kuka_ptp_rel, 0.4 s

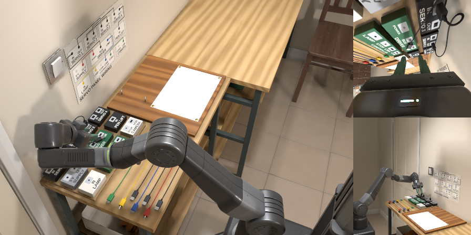R joints -17 51 49 -42 95 -58, 700 -10 104, -2 -70 -71, 98 -17 14, 33. Torso joints 251. Base. Camera 99 615 1045, 27 -63 -72, -91 -40 1

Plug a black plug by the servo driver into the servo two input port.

PTP_REL {A1 0.42, A2 2.99, A3 0.01, A4 -2.40, A5 1.79, A6 -6.12}
